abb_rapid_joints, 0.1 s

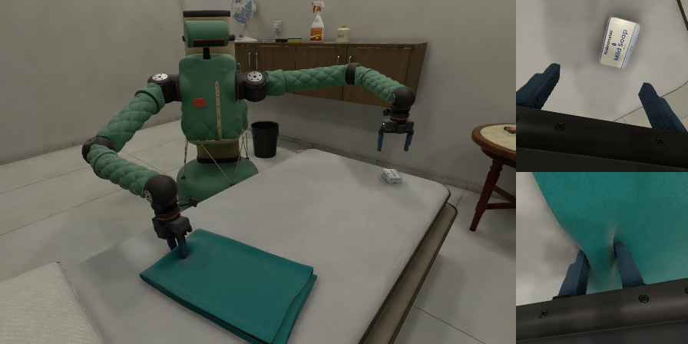R joints 72 19 -73 69 71 -86 81, 959 -20 21, 9 12 -99, 55 82 15, 33. L joints 58 100 -61 100 94 -86 -4, 534 811 162, 0 0 -100, 9 100 0, 100. Torso joints 172. Camera 1639 200 614, -90 3 -44, 4 100 -2
T_ROB_R: MoveAbsJ [72.2,19.2,-72.6,69.4,71.2,-85.6,80.7], vmax, fine, tool0;
T_ROB_R: g_MoveTo 33.0;
T_ROB_L: MoveAbsJ [58.4,99.6,-61.2,99.6,94.4,-86.3,-3.9], vmax, fine, tool0;
T_ROB_L: g_MoveTo 100.5;
Set_torso [172.5];

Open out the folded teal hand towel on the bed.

T_ROB_R: MoveAbsJ [72.1,19.1,-72.8,69.1,71.2,-85.8,80.6], vmax, fine, tool0;
T_ROB_R: g_MoveTo 29.0;
